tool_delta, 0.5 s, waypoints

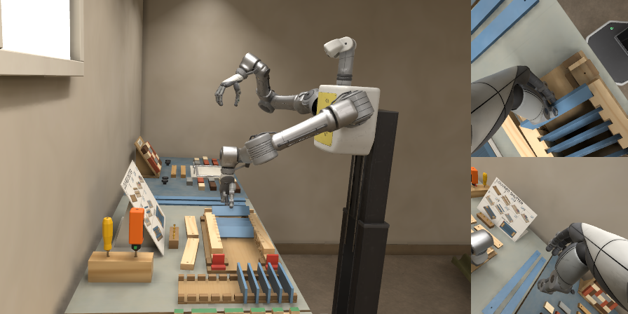R -27 109 2003, 0 100 -1, -94 0 -34, 62, tips 12 12 134, 25 90 136, 6 89 136, -11 90 131. L 13 551 1732, 10 72 -68, 12 -69 -71, 3, tips 17 -40 134, 26 -59 136, 6 -60 135, -11 -47 60. Base. Camera 1475, 1 18 98, 100 -6 0

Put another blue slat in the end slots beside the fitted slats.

R500500500500500500501t500500500i500500500r500500500 L501502519502497500497t498487496i498508497m500506497r500500500 B500500500
